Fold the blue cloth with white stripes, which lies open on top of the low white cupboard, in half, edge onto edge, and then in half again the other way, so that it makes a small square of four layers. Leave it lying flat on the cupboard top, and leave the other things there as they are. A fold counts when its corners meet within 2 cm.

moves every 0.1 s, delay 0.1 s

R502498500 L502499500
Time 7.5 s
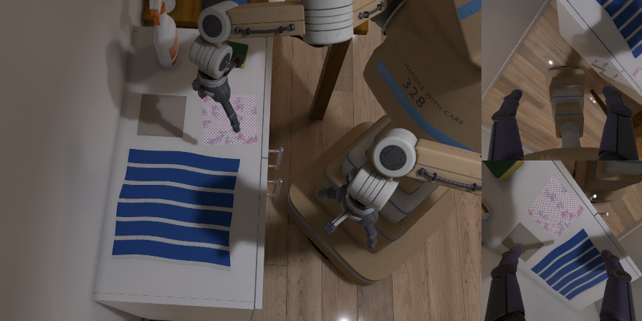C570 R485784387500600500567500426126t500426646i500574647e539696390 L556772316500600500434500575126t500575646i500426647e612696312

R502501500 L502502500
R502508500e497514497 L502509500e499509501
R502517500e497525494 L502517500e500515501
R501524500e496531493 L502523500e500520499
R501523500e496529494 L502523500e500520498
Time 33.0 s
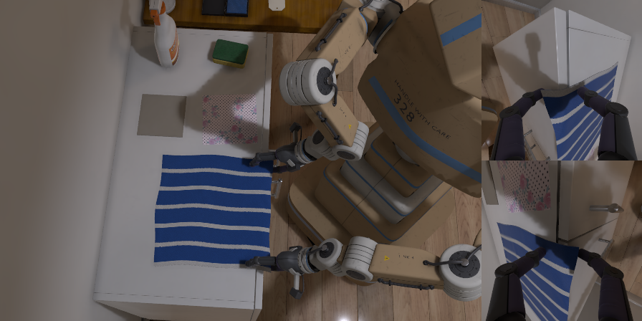C570 R516834367438579503579562496049t500467646i500532647e535735379 L513835301432573504427432504049t500533646i500467647e611761287

R504497501t500505500i500495500 L503496500t500494500i500505500
R504497501t500505500i500495500 L503496500t500494500i500505500
R503496501t500505500i500495500 L503496500t500494500i500505500
R503496501t500505500i500495500 L504496501t500494500i500505500
R503497500t500505500i500495500 L504496501t500494500i500505500
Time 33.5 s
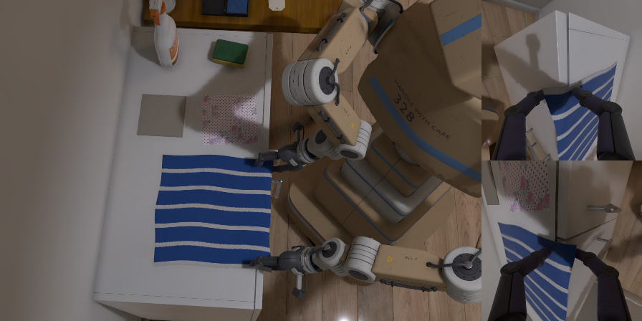C570 R517833367438579503579562496033t500475646i500525647e535735378 L514834301432573504427432504033t500524646i500474647e612760285

R504497500t500505500i500495500 L503496501t500494500i500505500
R504497501t500505500i500495500 L503496500t500494500i500505500
R503496501t500505500i500495500 L504496500t500494500i500505500
R503496500500500498500t500505500i500495500 L505497501t500494500i500505500
R503496500500500496500t500505500i500495500 L505497501t500494500i500505500
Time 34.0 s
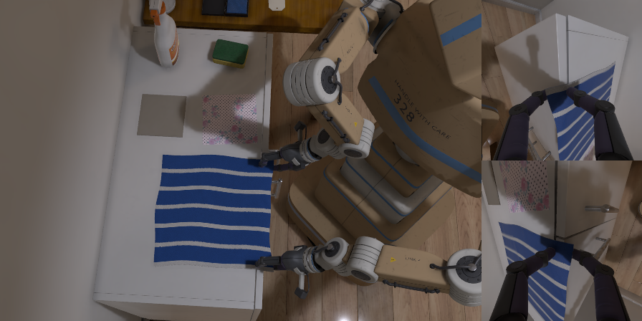C570 R518832367438579503579562496019t500483646i500518647e536734378 L515833301432573504427432504017t500515646i500481647e613759284

R502496501500500494500t500505500i500495500 L504496501t500494500i500505500
R501495502500500493500t500505500i500495500 L504496501t500494500i500505500
R501495501500500493500t500505500i500495500 L505496500t500494500i500505500
R501495501499500493500t500505500i500495500 L505496500t500494500i500505500
R502496501499500494500t500505500i500495500 L504497500t500495500i500505500
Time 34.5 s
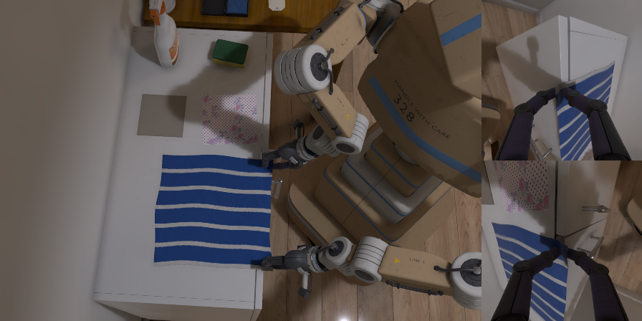C570 R519831367447584503584553496004t500490646i500511647e531730384 L517832301432573504427432504001t500506646i500488647e614758282

R501496501500500495500t500505500i500495500 L503496501i500506499
R501493499500500494500t500506500i500494500 L502493501498500500500i500508499
R500487499499500493500t500507499i500493499 L501487501497500500500t500495498i500506498
R500475500498499489500t500506497i500492496e485479532 L501475502495499499500t500490495i500512494
R499463501497499486500t500511495i500484493e482472546 L501462502493499499500t500486493i500518491
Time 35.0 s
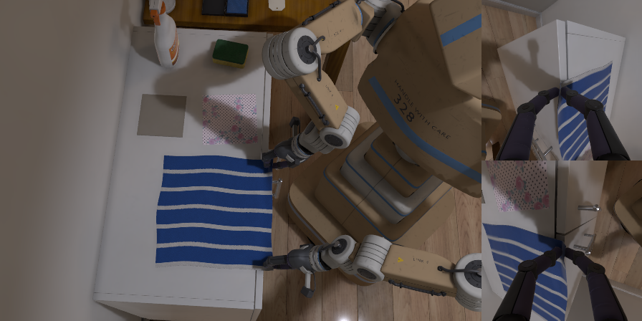C570 R520828367456590502590544496000t500493648i500510649e525726391 L518829301432573502427432505000t500505648i500489648e615755282

R500452501496498485500t500515492i500478489e484471553 L501451502492499500500t500485492i500520490
R500447502496498486500t500516492i500477489e490474552 L501447501492499500500
R500445501495498489500e496477548 L501444501493499500500
R500444501494498491500e501480543 L501443501494499499500
R501445501494498492500 L502444502495499499500
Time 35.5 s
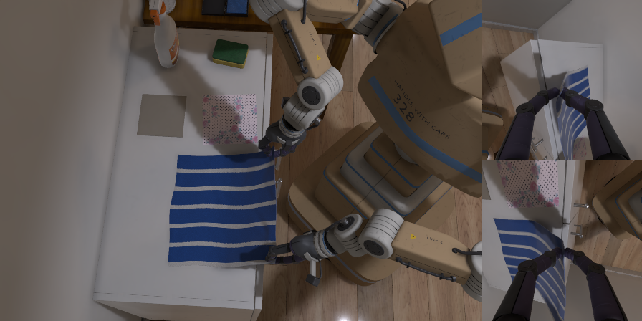C570 R520804367479598494598521496000t500494647i500509648e519711417 L518805301432572491427433513000t500503647i500488648e614738285

R500444501494498494500 L501442502496498500500
R497446502495498498500 L501445502499497500500
R493445503495497503500 L501445502503496500500
R487446504496494507500e519482518 L502446504506494501500
R482451505497491509500e519484515 L502451506509491502500
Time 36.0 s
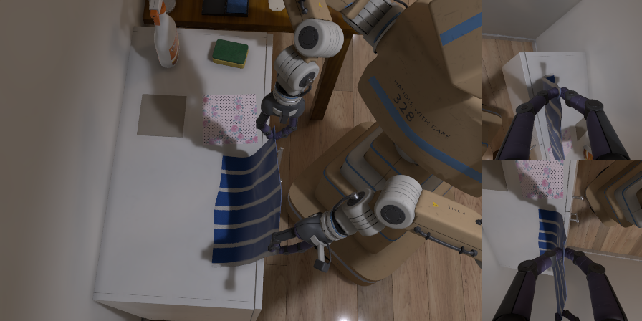C570 R518775368486597482599514499000t500494647i500509648e523702435 L518776302432572486426434512000t500503647i500488648e616722292

R477461504497490511500 L502461506511489503500
R473471504497489513500 L501470507513487503500
R471482503498488513500 L501481507514487502500
R471487502499488513500 L501487508514487502500
R472490500500489513500 L501491508514486503500
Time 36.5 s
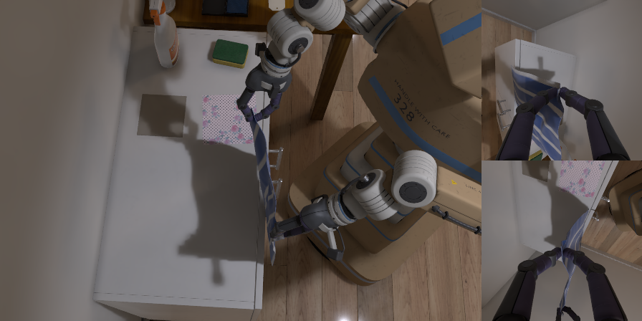C570 R505757370472592472593533517000t500494647i500509648e529698443 L518757305432573487429431484000t500503647i500488648e617715299

R474492498501489513500 L502492507514486503500
R474493496503489511500 L502493507513487503500
R472494494505488509500 L502494508514487502500
R472495493506488507500 L501496509514487502500
R472496491507488507500 L502497508514487502500
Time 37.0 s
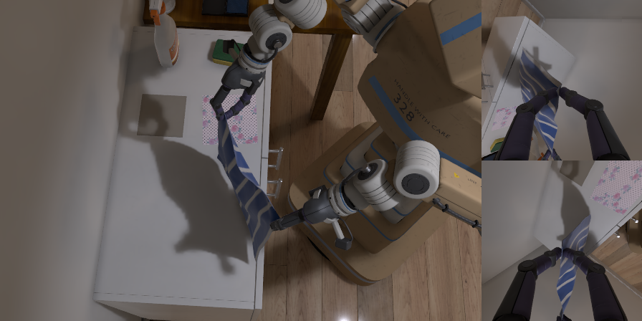C570 R489754368462587469579548537000t500494647i500509648e528699443 L518754309432572489440437451000t500503647i500488648e615715301

R472497489507487507500 L502498509514487502500e498500503
R472498487507486507500 L502498509514487503500e500497503
R473498485507485506500e493508472 L502499510514487502500e499498503
R472498482507485506500e492512466 L502499511514487502500
R474499479507485506500e496511463 L502499510514488502500
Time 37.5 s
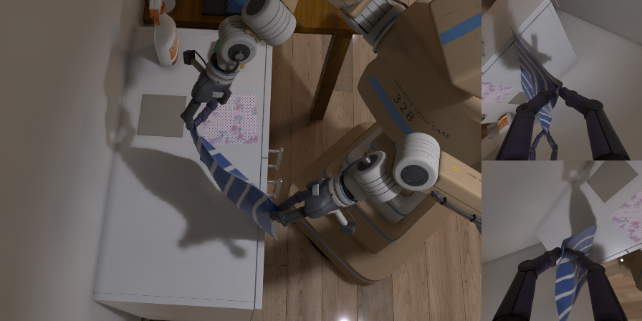C570 R473753362460587470562549561000t500494647i500509648e526700431 L518753314432572491458451423000t500503647i500488648e615714303

R475499476507483507500e499513458 L502499511514488502500e498500504
R478498474507483508500t500515493e500517455 L502498511513488501500e499498506
R480498474505484508500e501521455 L502498511512489501500
R484498475502485511500e498517473 L502499510511491501500
R488499475500485514500e493513491 L502500509511491501500e499500503
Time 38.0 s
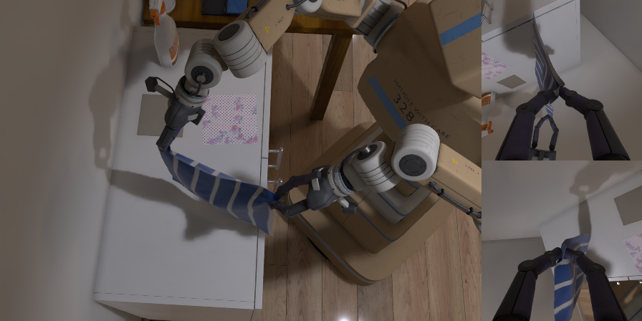C570 R459753350460586469536546582000t500494647i500509648e526707410 L518753320431572494478471407000t500503647i500488648e614714305

R491499476499486515500e489511500 L502499510510492501500e499498503
R493499476499487514500e491510501 L502499510509492501500
R494501476499488514500e492509501 L502500509509493501500
R497501477499489513500 L502501507508493500500
R500500482499492509500 L502501505506495500500
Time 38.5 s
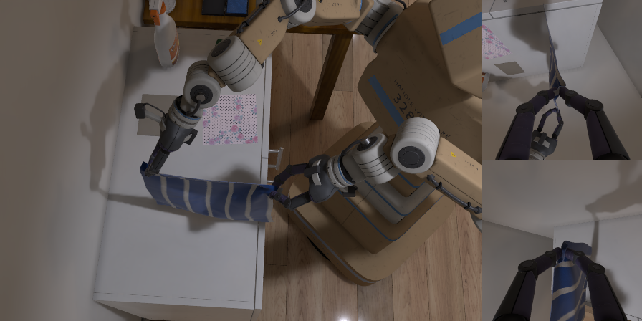C570 R453753336449575458502550587000t500494647i500509648e522712408 L518754325431572496493488401000t500503647i500489648e613714306

R501500488499494506500 L502501505504497501500
R502500493 L502500502502498501500
R502499498500499502500 L502499500501499500500
hold
R502499501
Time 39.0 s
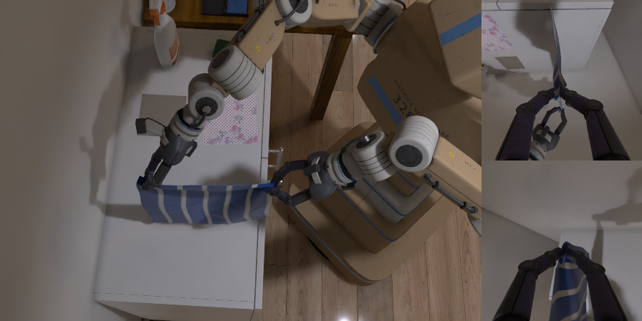C570 R452754330446570453489550586000t500494647i500509648e521714409 L517755327431572497499495400000t500503647i500489648e612715306

hold
hold
hold
L503499500
hold
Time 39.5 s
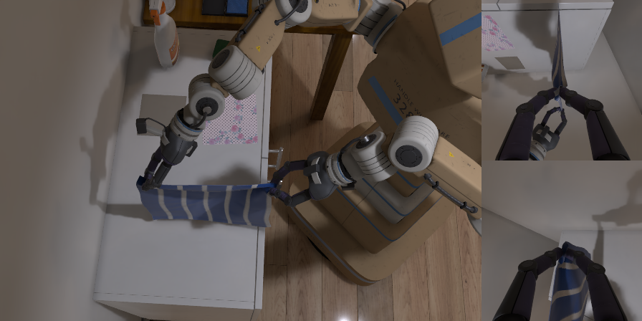C570 R452754330446570453489550586000t500494647i500509648e521714409 L517755327431572497499495400000t500503647i500489648e612715306

hold
hold
hold
R502502507502500498500 L503501506501501500500
R502506514504501496500 L503505513
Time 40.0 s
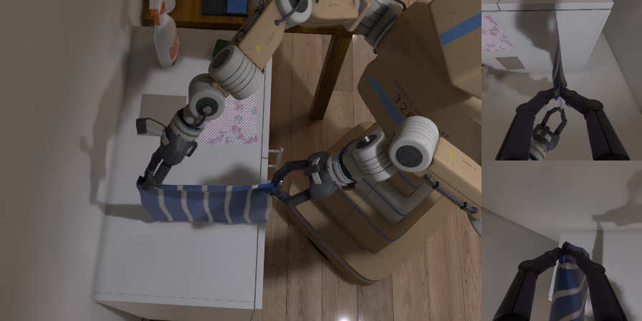C570 R452754330446570453489550586000t500494647i500509648e521714409 L518755327431572497499495400000t500503647i500489648e612715306

R502510523508501494500 L503511523502502500500
R502515531511501492500e499507491 L503516531503503501500
R503521536512501489500 L504522536506506503500
R504527538513501488500 L505527537509509505500
R504530538512501489500 L505531536511510506500
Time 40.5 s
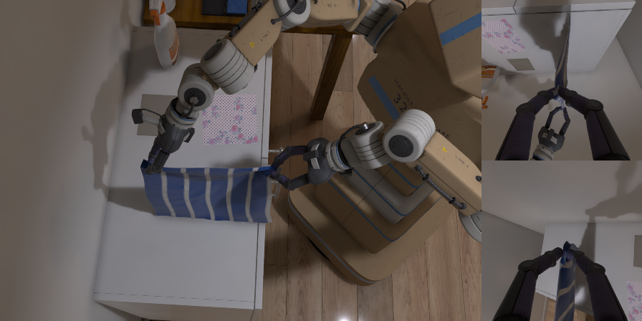C570 R452761343455582464496538592000t500494647i500509648e520715409 L518762340430571504494500400000t500503647i500489648e610719306

R505532537511501491500 L504533534511511507500
R504534537508501493500 L504534534510512507500
R504535537507501494500 L504535534510512508500
R504532533506501495500 L503533531510512509500
R504529530505500496500 L504531527509511510500
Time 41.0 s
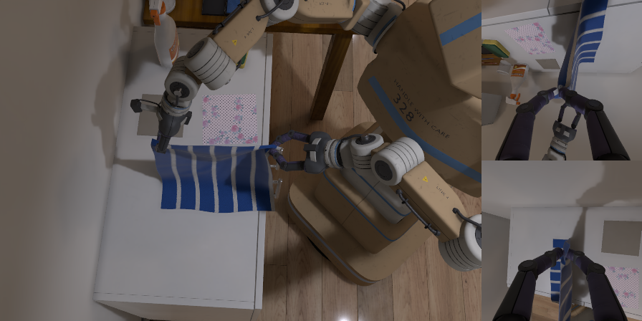C570 R453779362468592480502522598000t500494647i500509648e514718416 L519779359426560530474516405000t500503647i500489648e606739296

R504522522503500497500 L504524520507509508500e502537491
R503515515502500498500 L503516514505507506500e503525493
R503507508 L502508506
R502501503501500499500 L502502501501502502500
hold
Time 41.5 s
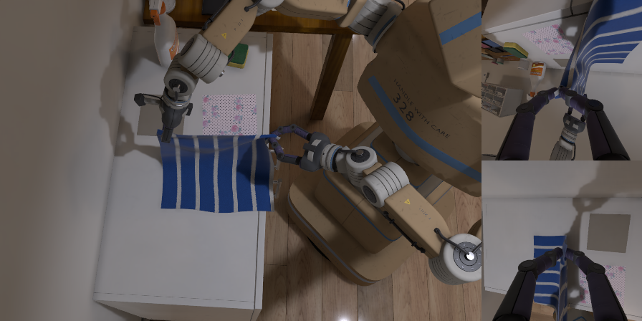C570 R454790373472595485503517599000t500494647i500509648e510722424 L520790369425547546459522411000t500503647i500489648e607755292

hold
hold
hold
hold
R502498499
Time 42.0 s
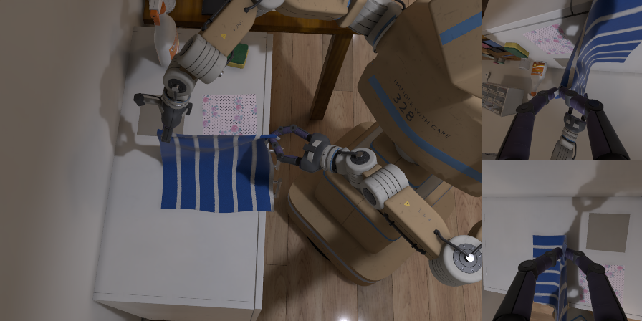C570 R454790373473595485503516599000t500494647i500509648e510722424 L520791369425546547458522412000t500503647i500489648e607756291

hold
hold
hold
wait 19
R502499498 L501500498499498499500
R502501495 L501501496498497497500
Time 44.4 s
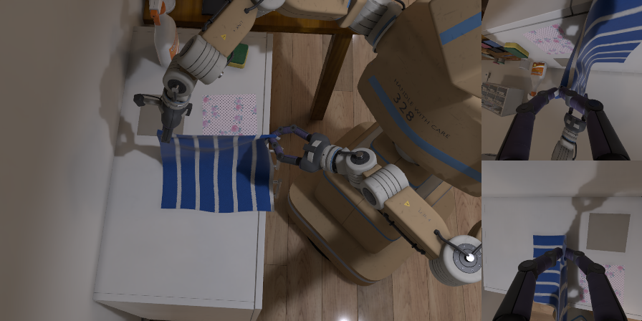C570 R454790373473595485503516599000t500494647i500509648e510722423 L520791369425546547458522412000t500503647i500489648e607756291

R501506488500499499500 L501505490497495495500
R501511481501498498500 L501510485496493494500
R501517475501498498500 L500516480495491493500
R501522471500498499500 L501521477494490492500
R501526471498498501500 L501525476494490493500
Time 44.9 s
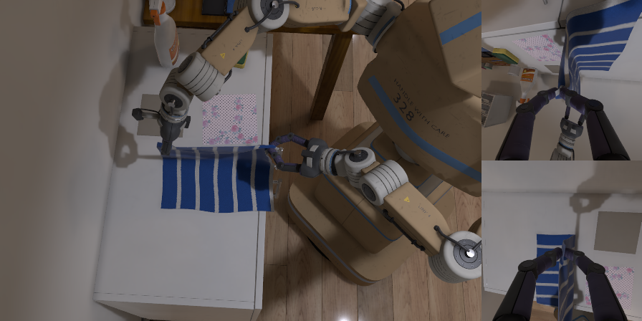C570 R454795365476596486502515599000t500494647i500509648e511726413 L520796363425555536469520407000t500503647i500489648e606753293

R502527472496497504500 L501527478494491494500
R502529474495497506500 L501529480495491494500
R502532476495498507500 L502531481495492495500
R503533480495498506500 L502532483495493496500
R503533483494499506500 L502533485496495497500e498512504
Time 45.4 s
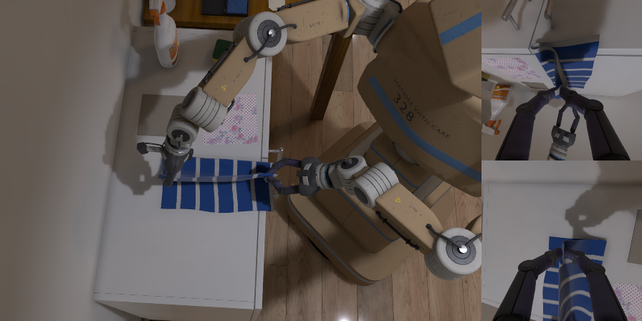C570 R453811350471593480496520598000t500494647i500509648e510736406 L519812351428567518487513402000t500503647i500489648e605756295

R502530488495499505500 L501530489496496498500
R502524493496500504500 L501523492497497499500
R502517495497500503500 L502517495498498499500
R503512498498500502500 L502512497
R502505499 L502506499
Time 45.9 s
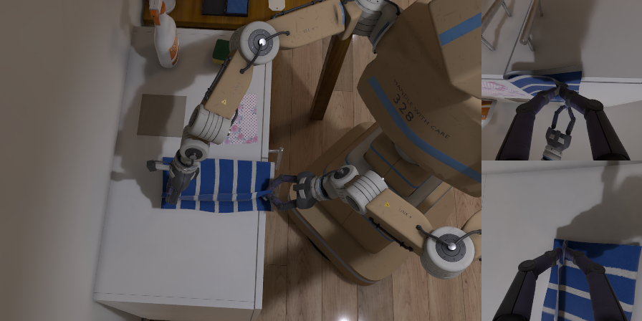C570 R454826344464589473493527596000t500494647i500509648e508746407 L519826345429570510494507400000t500503647i500488648e604762297

hold
hold
R502498501
hold
hold
L501498500
hold
L501498500
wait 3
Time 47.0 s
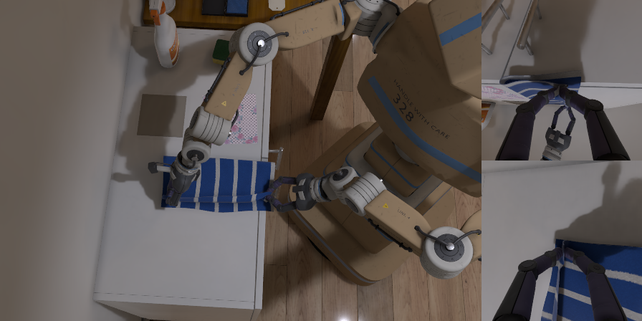C570 R454828343464589472493527596000t500494647i500509648e508747407 L519828345429570509494507400000t500503647i500488648e604763297

R502494502501500499500 L502494501
R502489504501500498500 L502489503501501501500
R502482507502501497500 L502483505502502501500
R502476511504501496500 L501477508502503501500
R502471514505501496500 L502472511502504502500
R502469518505501495500 L502470514503505503500
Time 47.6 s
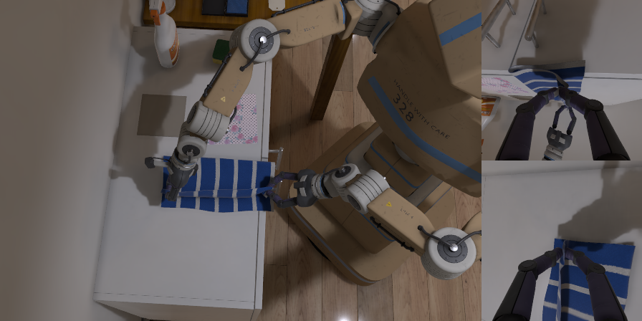C570 R454821346467591475495525597000t500494647i500509648e508743407 L519822347429569513491509401000t500503647i500488648e604761296

R502470522505501494500 L502472518505506504500
R502475526505502494500 L502475522506508505500
R503481530506502493500 L502481526508510507500e504503494
R503490531506501493500 L502491526508510508500
R503507521505501495500 L502508518505507506500
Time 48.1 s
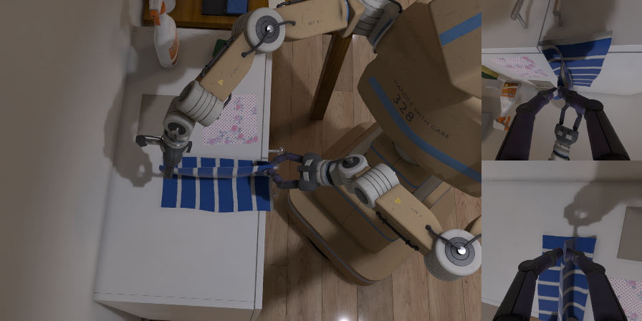C570 R454808358476596484500516599000t500494647i500509648e510734408 L520809357426562528478517404000t500503647i500488648e605757294

R502523508 L502523505
R502526491499500502500 L501525489498497498500
R503522478495500506500 L501521477494492494500
R503519472493500508500 L501518473492490493500
R503518471493500508500 L501517472491490493500
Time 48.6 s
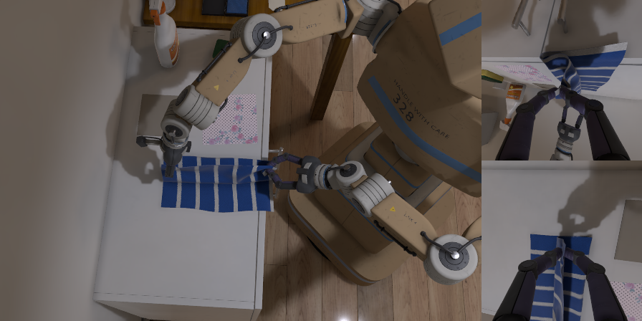C570 R454818359477596485500515599000t500494647i500509648e509739408 L520818357426561529477517404000t500503647i500488648e606764294

R502516474493500507500 L501516474492491494500
R502515478494500506500 L501514478493493496500
R502512485495499505500 L501512485495495497500
R503507490496499504500 L502508490497497498500
R502502496
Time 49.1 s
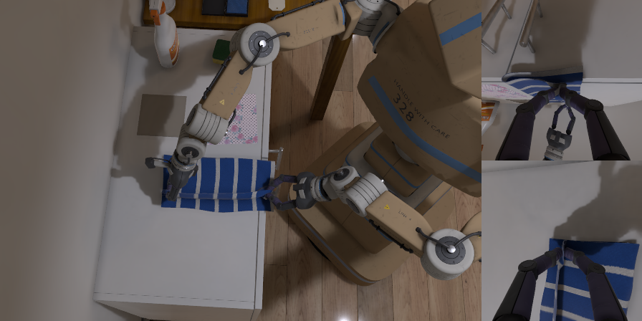C570 R454827346467591476498525597000t500495647i500509648e508746407 L519827345429570510492506401000t500503647i500488648e604764296

L501499499499499500500
L501498500
hold
hold
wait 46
R502494502 L502495503501501500500
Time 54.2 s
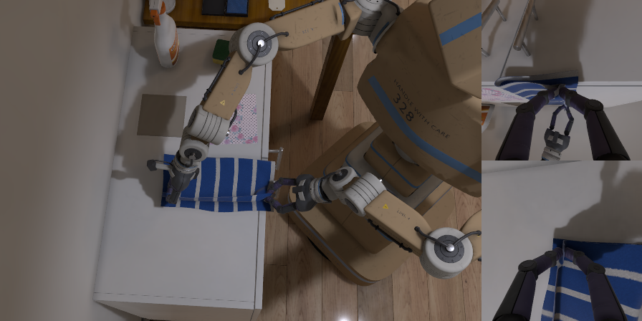C570 R454828345466590474497527596000t500495647i500509648e508747407 L519828343430571508493504400000t500503647i500488648e604764297

R502488504501500499500 L502489506502501501500
R502481508503499498500 L501482509503502502500e500491498
R501475511504499497500 L501476512505503503500
R501470514505498496500 L501471517506505503500
R501468518506498496500 L501469522508507504500
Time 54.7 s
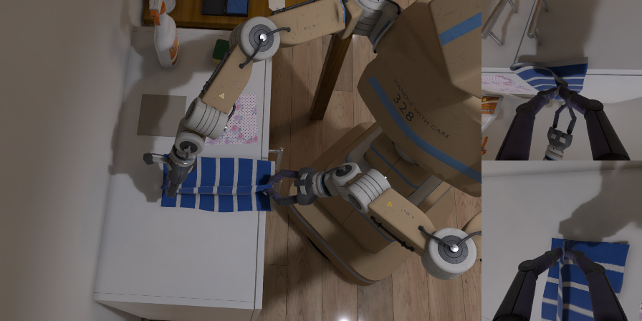C570 R453820348469592477497524597000t500495647i500509648e508742408 L519820348428568515489510401000t500503647i500488648e604761296

R501471523506498495500 L501472526509509506500
R501478526506499495500 L501479528510510508500
R501491526506499495500 L501492528510510509500
R502503522505499496500 L501504523508509508500
R502517506502500499500 L501517506503503503500
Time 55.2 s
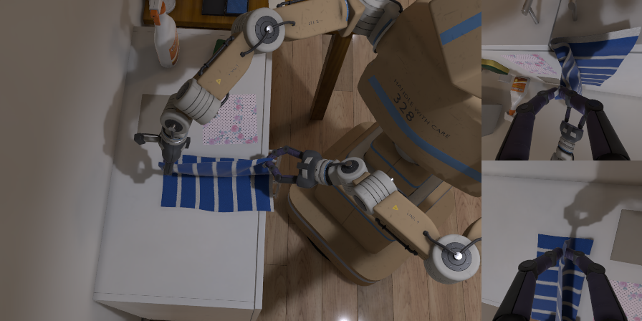C570 R453810360477596485495514599000t500495647i500509648e510735408 L519811363425555536472523407000t500503647i500488648e606763293

R503526490498500503500 L502525489498496497500
R504526477495500506500 L502525476493491493500e497499504
R504521472494500507500 L503521472491489492500
R504518472493500507500 L503517473491489493500
R504516476493500506500 L502515477493491494500
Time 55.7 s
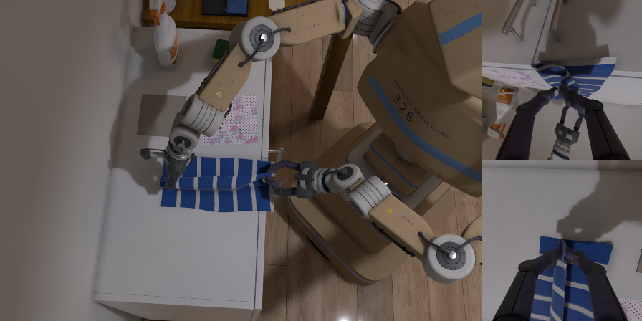C570 R453822352471594480494519598000t500495647i500509648e508742408 L519823354426563524483517403000t500503647i500488648e606767294

R504512483495500505500 L502512483495494496500
R503507489496499504500 L502508489496496497500
R502503495 L502503494
hold
L501499500
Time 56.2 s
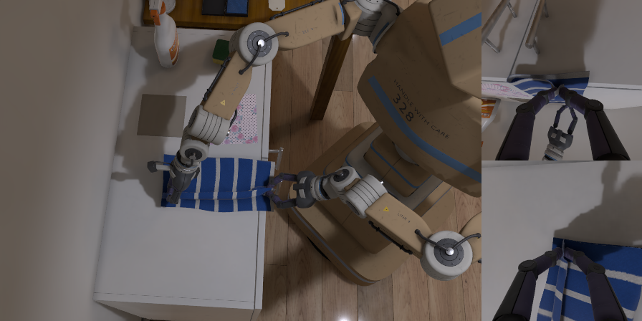C570 R454828345466590474492525596000t500495647i500509648e508747407 L519828347429569513492511401000t500503647i500488648e605767296

R502498500
hold
hold
hold
L502498500
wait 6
R502492501500501500500 L501493499
R502485502501501499500 L501485499499500500500
R502475504501502498500 L502475499
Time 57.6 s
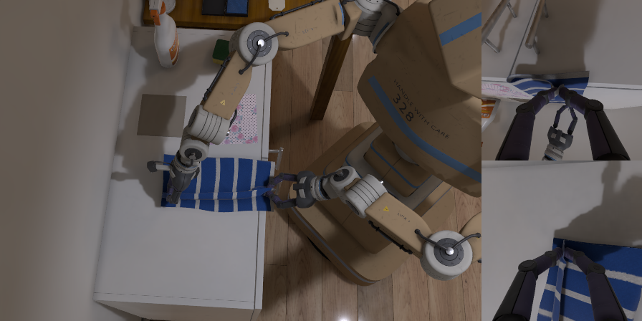C570 R454827345466590474492525596000t500495647i500509648e508746408 L519827347429569513492511401000t500503647i500488648e605766296

R502467506502502497500 L502467501499501500500
R502462510503502496500 L502463504499503501500e498477501
R503460515504503495500 L502461509501504502500e499477500
R503462521504503494500 L503463515503505503500
R503464525505502494500 L503465520505507504500
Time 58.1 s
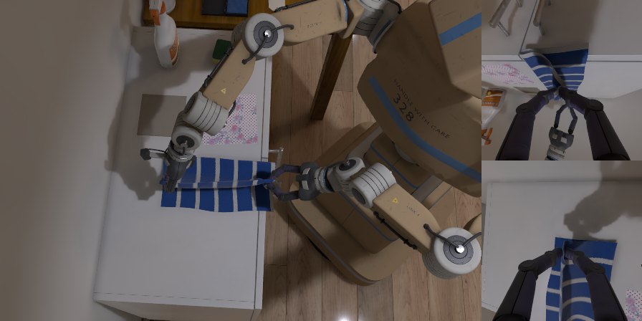C570 R454811349470593478497522598000t500495647i500509648e510737407 L520811349428568515489510401000t500503647i500488648e604756295

R503468529505501495500 L503468525506509506500
R504470532504501497500 L503471528508510507500
R505473535503502500500 L503473530509511508500
R505477535501501502500 L503477530509512510500
R505490532501501501500 L503491528508513511500
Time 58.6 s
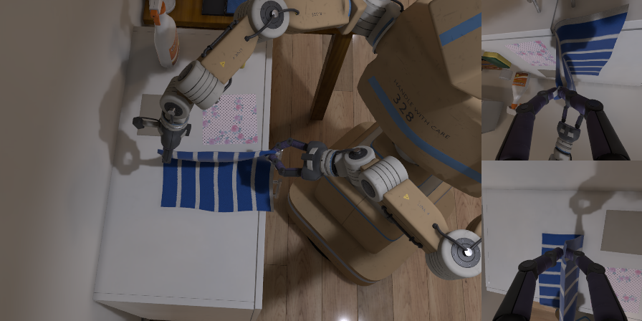C570 R454795364475596485501516599000t500495647i500509648e511726413 L520795362426558534472519406000t500503647i500488648e605754294

R504505526502500499500 L503506523507511510500
R502518506503500497500 L502519505502503503500
R501525488502500496500 L501525487497495496500
R501527475502500495500 L501526476494490492500
R500526471 L501525473493489491500e497493504
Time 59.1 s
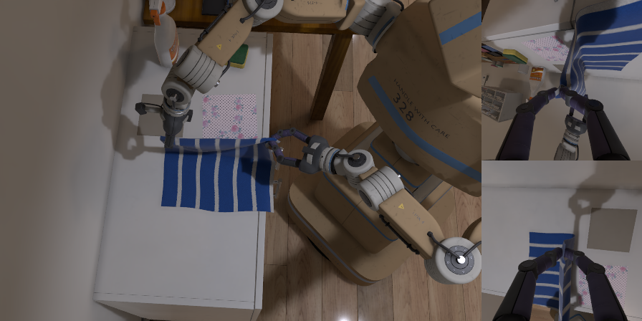C570 R455799371478597487502513599000t500495647i500509648e509728419 L521800369425549544461522410000t500503647i500488648e607763292

R500526470498499501500 L500525472492489491500
R501527471495499505500 L500526472492489492500
R501528473494499507500 L500527475492490493500
R501529473493499508500 L500529476493491494500
R502529475493498508500 L500528479495493496500
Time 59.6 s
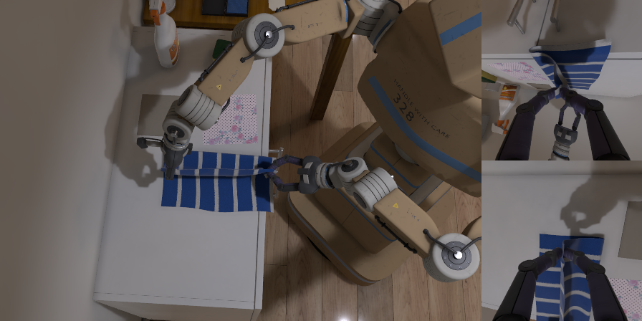C570 R454814356476596484500517599000t500495647i500509648e510739406 L520815354427565523482514403000t500503647i500488648e605762294

R502526479494498508500 L500526483496494497500
R502519485495499506500 L501520488497495498500
R502513490496499504500 L501514493498497499500
R502505496497499503500 L501506497499499499500
R502500499
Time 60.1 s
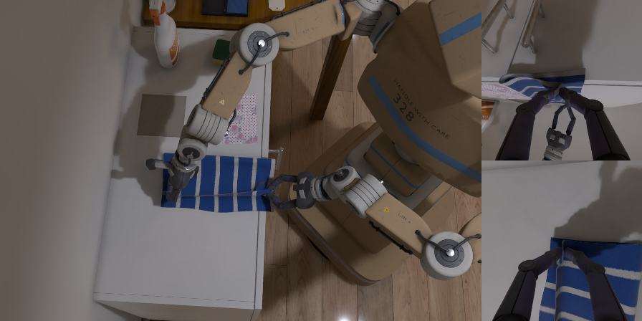C570 R454827346467591475496525597000t500495647i500509648e508747407 L519828346429570511492508401000t500503647i500488648e605767296

L502498500
hold
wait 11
Rt500511494i500481491 Lt500490495i500518492
Rt500495499i500498497 Lt500507499i500502497
Rt500475500i500520499 Lt500527500i500482499
